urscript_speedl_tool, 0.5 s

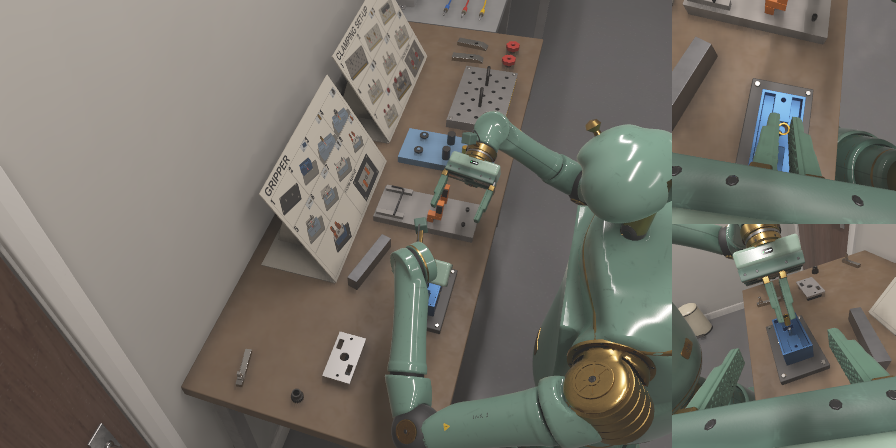R 188 1054 927, -46 38 -80, -87 -1 50, 90. L 120 1115 810, 22 81 54, 93 0 -37, 11. Base. Camera 1219, -5 76 65, 100 7 0

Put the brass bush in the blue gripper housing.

speedl(in_tool([0.000, 0.000, 0.000, 0.00, 0.00, 0.00]), a=5) # right
rq_move(46) # right
speedl(in_tool([-0.012, -0.001, 0.008, -0.01, 0.00, 0.01]), a=5) # left
rq_move(254) # left
set_base([0.000, 0.000, 0.000])
